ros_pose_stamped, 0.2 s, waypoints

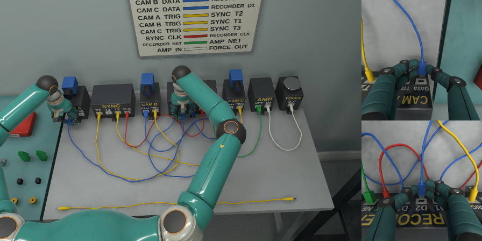R 632 -259 835, -1 0 -100, -3 100 0, 12, tips 0 -15 145, 12 14 146, -12 14 146. L 630 221 834, 5 0 -100, 4 100 0, 12, tips 0 16 145, 12 -14 146, -12 -13 146. Base. Camera -166 -252 1913, 58 0 -81, -4 -100 -3
right_pose: {position: {x: 0.6318, y: -0.2586, z: 0.8347}, orientation: {x: 0.015, y: -1.000, z: 0.000, w: 0.005}}
right_gripper: {position: 0.0123}
right_thumb: {thumb_x: 0.0000, thumb_y: -0.0152, thumb_z: 0.1450}
right_index: {index_x: 0.0115, index_y: 0.0144, index_z: 0.1462}
right_middle: {middle_x: -0.0115, middle_y: 0.0139, middle_z: 0.1460}
left_pose: {position: {x: 0.6298, y: 0.2209, z: 0.8337}, orientation: {x: 0.018, y: 1.000, z: 0.001, w: 0.024}}
left_gripper: {position: 0.0123}
left_thumb: {thumb_x: 0.0000, thumb_y: 0.0160, thumb_z: 0.1451}
left_index: {index_x: 0.0115, index_y: -0.0139, index_z: 0.1459}
left_middle: {middle_x: -0.0115, middle_y: -0.0131, middle_z: 0.1458}
base: {forward: 0.0000, left: 0.0000, turn_left: 0.000}

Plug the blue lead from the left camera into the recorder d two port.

right_pose: {position: {x: 0.6402, y: -0.2598, z: 0.8300}, orientation: {x: 0.014, y: -1.000, z: -0.001, w: 0.000}}
right_gripper: {position: 0.0000}
right_thumb: {thumb_x: 0.0000, thumb_y: -0.0056, thumb_z: 0.1412}
right_index: {index_x: 0.0115, index_y: 0.0066, index_z: 0.1433}
right_middle: {middle_x: -0.0115, middle_y: 0.0065, middle_z: 0.1434}
left_pose: {position: {x: 0.6372, y: 0.2219, z: 0.8292}, orientation: {x: 0.017, y: 1.000, z: 0.002, w: 0.027}}
left_gripper: {position: 0.0000}
left_thumb: {thumb_x: 0.0000, thumb_y: 0.0065, thumb_z: 0.1419}
left_index: {index_x: 0.0115, index_y: -0.0071, index_z: 0.1436}
left_middle: {middle_x: -0.0115, middle_y: -0.0057, middle_z: 0.1428}
base: {forward: 0.0002, left: 0.0000, turn_left: 0.000}
